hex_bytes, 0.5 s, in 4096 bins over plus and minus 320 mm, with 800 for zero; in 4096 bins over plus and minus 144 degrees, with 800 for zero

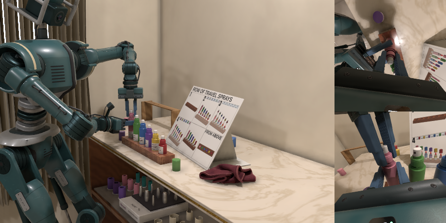R -162 391 1703, 77 8 64, 64 -1 -77, 31. L -165 353 1701, 2 100 -6, 100 -2 0, 22. Base. Camera 497, 0 20 98, 100 0 0

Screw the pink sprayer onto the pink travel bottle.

800800800800800800FE07FC80C8058197ECB6CFFF800800800
